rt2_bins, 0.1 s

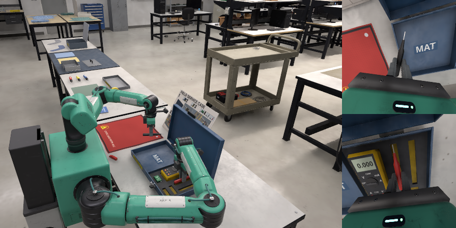R 520 -59 44, 0 0 -100, 7 -100 0, 14. L 488 300 115, 0 0 -100, -34 -94 0, 14. Base. Camera 25 -948 942, 38 80 -46, 91 -42 2

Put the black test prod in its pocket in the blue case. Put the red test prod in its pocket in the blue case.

0 128 128 127 128 128 128 228 128 128 128 128 128 128 228 128 128 128
